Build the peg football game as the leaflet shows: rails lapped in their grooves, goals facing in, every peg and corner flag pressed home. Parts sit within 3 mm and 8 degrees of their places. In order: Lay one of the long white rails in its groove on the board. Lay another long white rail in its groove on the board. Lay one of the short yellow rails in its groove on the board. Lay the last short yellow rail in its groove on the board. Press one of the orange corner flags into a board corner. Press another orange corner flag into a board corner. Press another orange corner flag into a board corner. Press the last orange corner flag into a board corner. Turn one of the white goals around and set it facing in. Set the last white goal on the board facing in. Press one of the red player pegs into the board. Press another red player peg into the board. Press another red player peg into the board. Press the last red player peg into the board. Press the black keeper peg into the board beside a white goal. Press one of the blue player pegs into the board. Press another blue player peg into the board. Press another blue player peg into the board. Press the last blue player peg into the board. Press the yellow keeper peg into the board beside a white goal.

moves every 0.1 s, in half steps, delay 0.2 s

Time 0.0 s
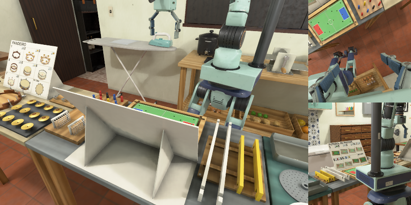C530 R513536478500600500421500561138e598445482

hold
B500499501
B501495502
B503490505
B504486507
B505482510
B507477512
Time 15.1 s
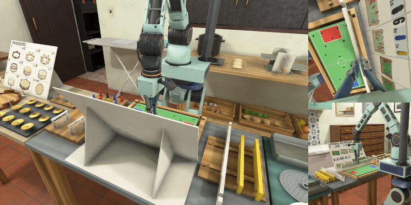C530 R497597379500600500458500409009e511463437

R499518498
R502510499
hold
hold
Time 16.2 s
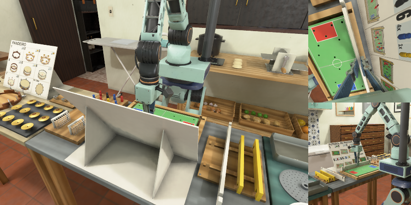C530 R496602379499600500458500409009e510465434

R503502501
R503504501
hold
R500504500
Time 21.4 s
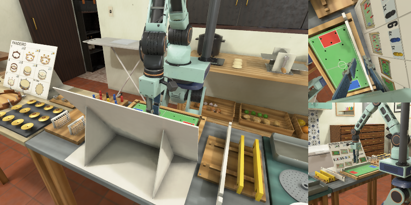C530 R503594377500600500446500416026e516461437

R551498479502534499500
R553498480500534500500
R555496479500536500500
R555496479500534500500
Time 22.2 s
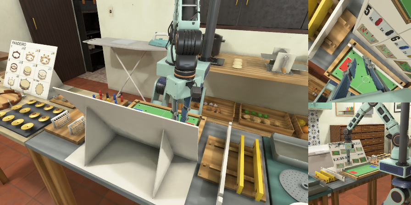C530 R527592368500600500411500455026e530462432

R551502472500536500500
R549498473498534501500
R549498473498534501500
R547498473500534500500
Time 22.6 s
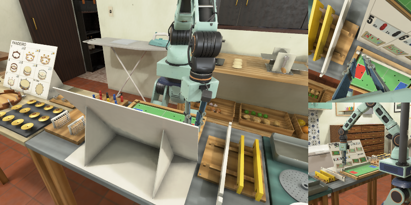C530 R538592363500600501402500480026e537465428

R547500473499534498500
R547502473499534498500
R545502471500534500500
R543504470500536500500
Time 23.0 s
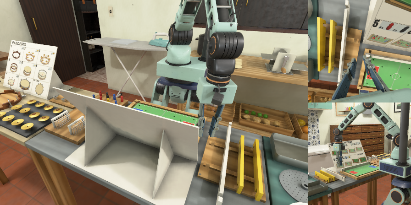C530 R548592357500600500400500506026e544468425

R544508469498536501500e541524483
R544516469500532500500
R536532479499524498500
R521548488499518498500
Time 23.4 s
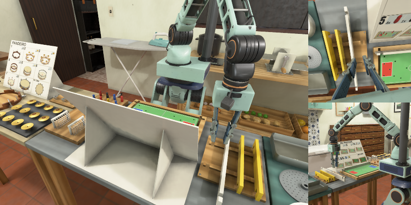C530 R558593350499600501405499532026e552474421

R509548495
R505540497498502501500
R502528499
R503518501
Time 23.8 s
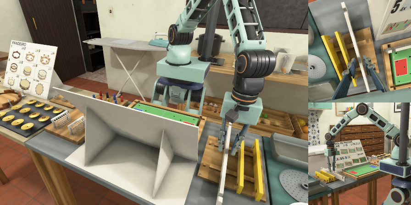C530 R562602348500600501409500542026e555480416

hold
R500502500
hold
hold
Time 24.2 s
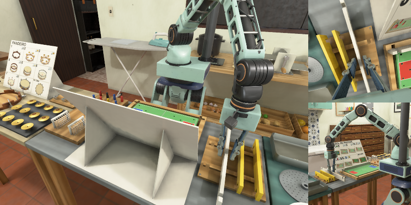C530 R562606348500600500409500542026e555481416

R500500500500500500474
hold
hold
hold
hold
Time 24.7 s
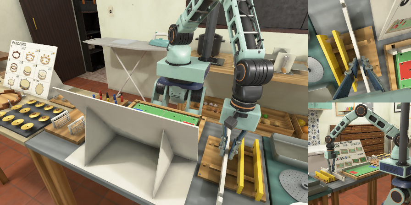C530 R562606348500600500409500542010e555481416

hold
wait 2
R500496500
R500488500
R500478500
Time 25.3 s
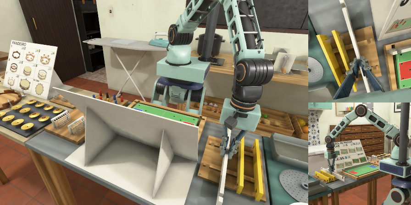C530 R562606348500600500409500542009e555481416

R498472501
R499462503
R500452507500498500500
R494450517500490500500
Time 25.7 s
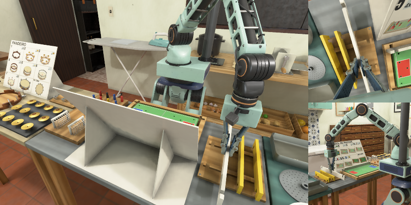C530 R562601348500600500409500542009e555477418

R488454530502482499500
R482470541502476499500
R483488545500472500500
R481500546501470502500
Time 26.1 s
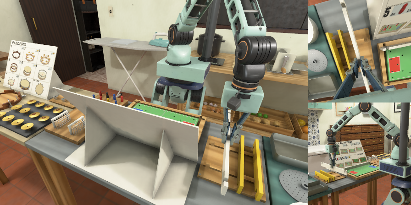C530 R560591353500600500406500533009e551469425

R479502547501470502500
R479500547502470499500
R480500549502470499500
R482500548502472499500
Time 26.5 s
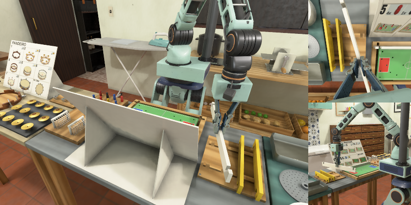C530 R556591363500600500401500511009e547464431

R485500549501472502500
R484500547501470502500
R480500549500470500500
R474500546502472499500
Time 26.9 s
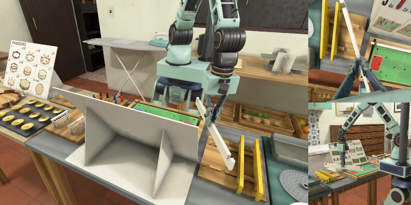C530 R552591373500600500401500489009e544459437

R471502545502472499500
R470502543503472501500
R470500543501470502500
R471500545500470500500
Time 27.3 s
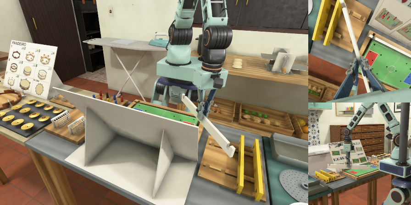C530 R546591383500600500405500468009e539455442

R470502548500472500500
R469502546500472500500
R470502543503470501500
R469502542503470501500
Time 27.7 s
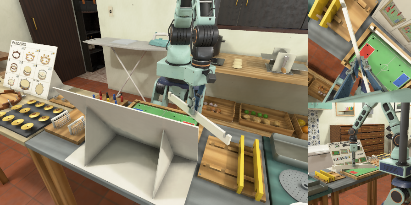C530 R540591393500600500415500447009e535452448

R469502542500472500500
R469502542500472500500
R470502543501472502500
R466504545501470502500
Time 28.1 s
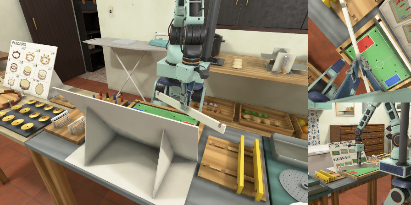C530 R533592403500600500429500430009e531450454

R465504546500470500500
R461506548500474500500
R459508549503476501500
R462514546503482501500
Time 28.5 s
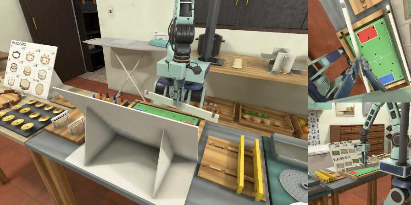C530 R525593412500600499446500416009e529448459

R469522537500488500500
R482526520500494500500
R492526507
R498520501501498502500
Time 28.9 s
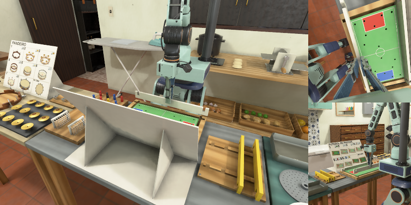C530 R517597421501600500457500410009e525449459

R500512500
hold
hold
hold
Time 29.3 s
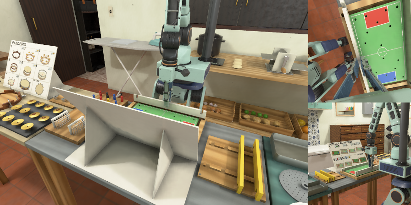C530 R517600421500600500458500409009e524450455

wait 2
R500502500
hold
R498504501
hold
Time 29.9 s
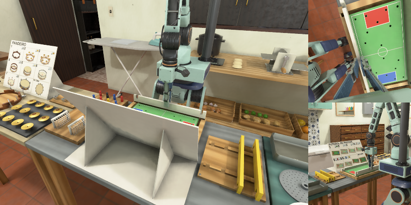C530 R517601421500600500458500409009e524450455

R498502501
R498502501
hold
R500502500
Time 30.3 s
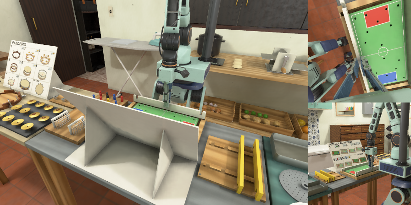C530 R517601422500600500458500409009e523451454

R501504502
R500504500
R502502499
R502502499
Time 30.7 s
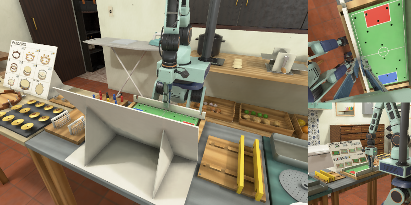C530 R517602422500600500458500409009e523451453

R500504500
R500504500
hold
R500502500
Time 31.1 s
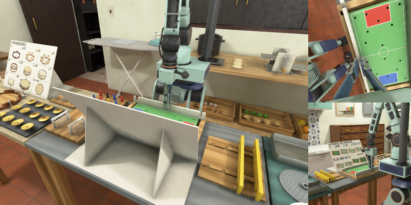C530 R517603422500600500458500409009e523451452

R500502500
R499504498
hold
R500502500
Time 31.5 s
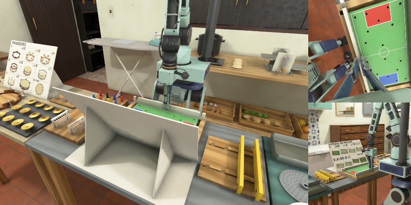C530 R517603422500600500458500409009e523452452

R500502500
R498504501
hold
R498504501
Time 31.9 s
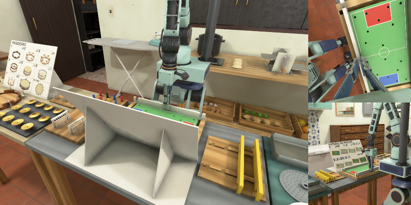C530 R517604422500600500458500409009e523452451

R498506501
hold
R498504501
R500500500500500500500
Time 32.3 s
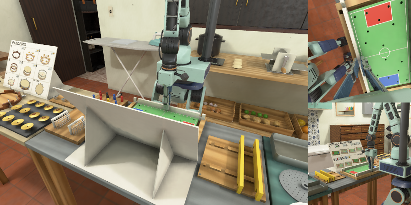C530 R517605422500600500458500409009e522452450

hold
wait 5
R500500500500500500517
hold
hold
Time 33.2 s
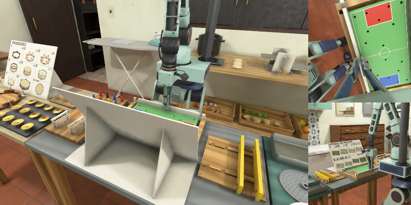C530 R517605422500600500458500409012e522452450

hold
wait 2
R499496498
R499488498
R500474500
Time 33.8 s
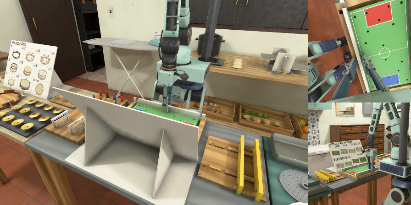C530 R517605422500600500458500409026e522452451

R502462499
R510454489500506500500
R520454474500514500500
R530468457500524500500
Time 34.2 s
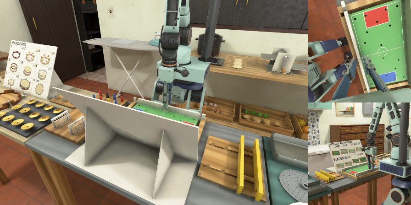C530 R517598421500600500457500410026e525449459

R534486443502530499500
R538498434502534499500
R541502432500536500500
R541502432500536500500
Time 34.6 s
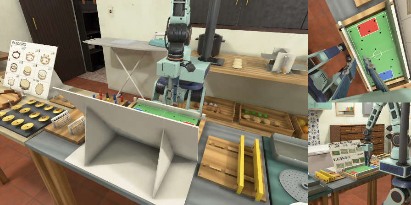C530 R524592411500600500441500419026e529449457

R541500432499534498500
R541498432497536499500
R541496436497536499500
R541496436500534500500
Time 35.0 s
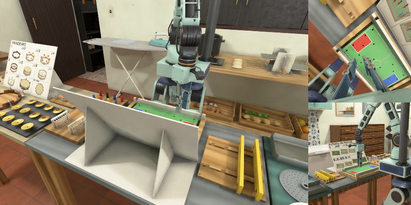C530 R533592396500600501422500438026e532453447

R543498435500534500500
R542498438499534498500
R542498441497536499500
R542500441498534501500
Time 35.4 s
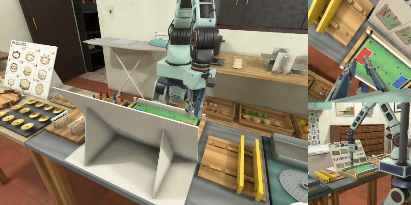C530 R542592382500600501408500461026e537457439

R544502441500534500500
R545504443500534500500
R545504443497534499500
R546502440497536499500
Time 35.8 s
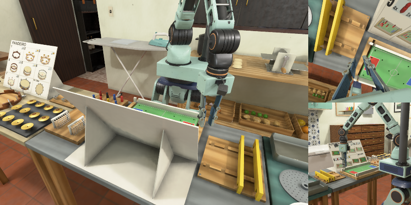C530 R552592369500600501401500486026e544463431

R546500440500536500500
R547502442500534500500
R548504444497534499500
R545506446497534499500
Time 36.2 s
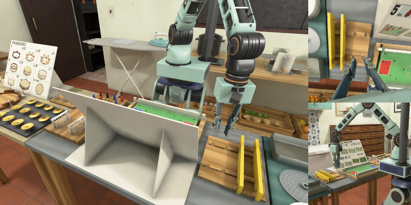C530 R562592357500600501401500513026e551470424

R539512449500532500500
R529532459500526500500
R520550472497516499500
R512552488497506499500
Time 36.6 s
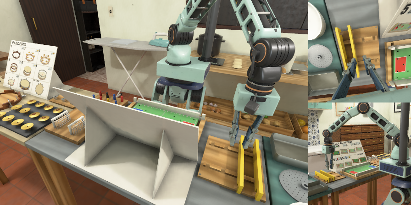C530 R572594345500600501407499537026e558480417

R503542498
R501528502
R500516500
R500508500
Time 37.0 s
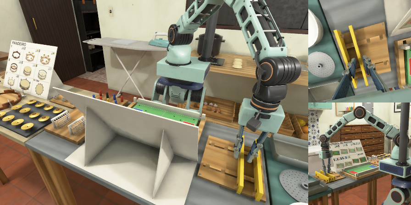C530 R574604343500600501409500542026e559485414

hold
hold
hold
R499498498500500500494
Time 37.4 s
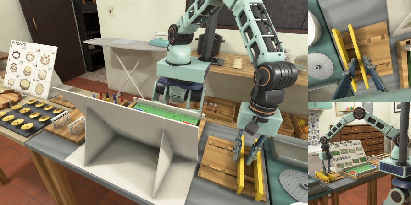C530 R574606343500600500409500542026e559486413

R497498499500502500474
hold
R500500500500500500500
hold
hold
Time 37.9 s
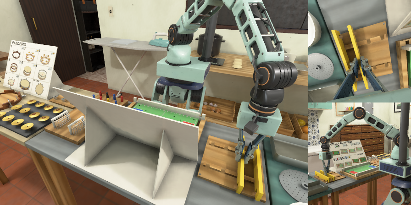C530 R573606343500600500409500542009e559486413

hold
R500496500
R499488498
R497476499
R497466502
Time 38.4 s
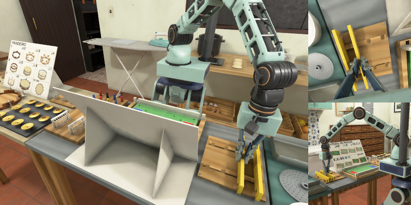C530 R573605343500600500409500542009e559485414

R497454506
R496448514
R488454539
R482466564
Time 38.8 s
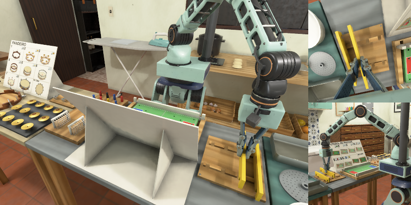C530 R573597344500600500409500542009e558479418

R478480580
R475492587
R473496583
R470494578
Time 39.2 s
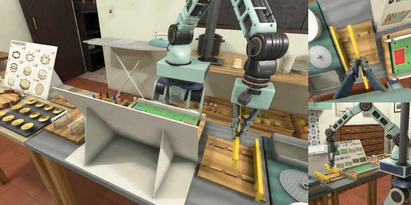C530 R569591358500600499409501542009e554467429

R457496569
R442500560e481474535
R427502550
R419500543
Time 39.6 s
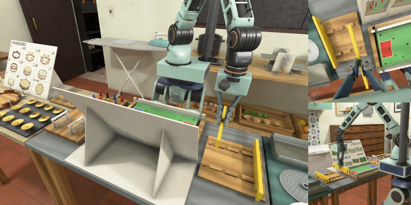C530 R560590374500600500409500542009e550459438

R417498540
R418498539
R418498539
R417498537
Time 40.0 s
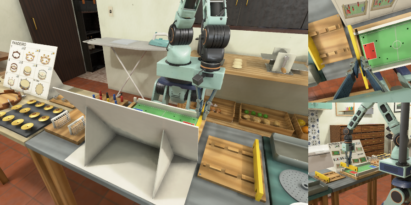C530 R543590383501600500409501542009e542455443

R419500536
R420500538
R419500541
R418500539
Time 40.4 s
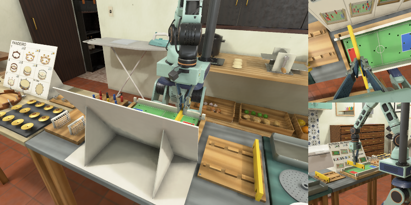C530 R525590391501600500409501542009e535453447

R418502539
R421504540
R420502538
R422498537
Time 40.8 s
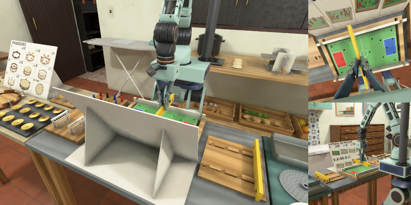C530 R507590400501600500409501542009e528452450

R423498539
R421498540
R423502539
R425504535
